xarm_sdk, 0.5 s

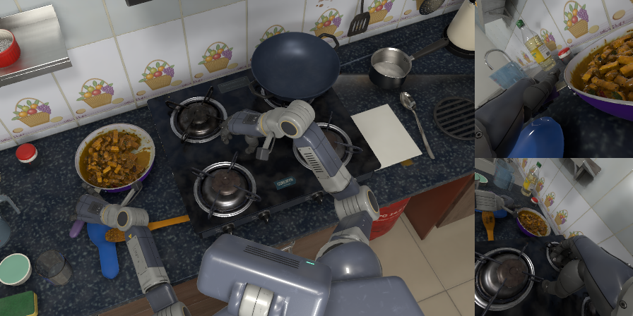R 543 -164 262, 13 11 -99, 76 63 17, 47, tips 15 16 125, 21 78 125, 4 78 125, -12 78 121, -28 80 109. L 656 281 7, 37 25 -89, -58 -69 -43, 0, tips 65 -96 79, 22 -47 78, 5 -45 73, -12 -43 69, -29 -50 75. Base. Camera -138 82 1351, 50 -18 -85, -37 -93 -2
right.set_servo_cartesian([542.7, -164.1, 262.4, 170.3, -0.1, 130.0])
right.set_gripper_position(417)
right.move_thumb(14.6, 15.7, 124.6)
right.move_index(21.2, 77.8, 125.5)
right.move_middle(3.6, 77.7, 125.4)
right.move_ring(-12.4, 78.2, 121.4)
right.move_little(-27.8, 79.8, 108.8)
left.set_servo_cartesian([655.5, 281.2, 7.3, -154.2, -6.5, -43.4])
left.set_gripper_position(0)
left.move_thumb(64.9, -95.9, 79.3)
left.move_index(21.9, -47.3, 77.5)
left.move_middle(5.1, -44.6, 73.1)
left.move_ring(-11.8, -43.2, 68.6)
left.move_little(-29.4, -49.7, 74.8)
base.move(0.0, 0.0, 0.0)

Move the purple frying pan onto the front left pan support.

right.set_servo_cartesian([542.0, -164.4, 262.7, 170.3, 0.0, 130.0])
right.set_gripper_position(419)
right.move_thumb(14.0, 16.0, 124.6)
right.move_index(21.2, 77.6, 125.5)
right.move_middle(3.6, 77.8, 125.4)
right.move_ring(-12.3, 78.2, 121.4)
right.move_little(-27.7, 79.7, 108.7)
left.set_servo_cartesian([661.8, 279.7, 49.7, -150.2, -12.8, -44.2])
left.move_thumb(57.3, -98.8, 78.2)
left.move_index(21.8, -46.4, 73.0)
left.move_middle(5.0, -43.9, 68.0)
left.move_ring(-11.8, -42.1, 64.0)
left.move_little(-29.3, -48.7, 73.7)
base.move(-0.1, 0.0, 0.0)
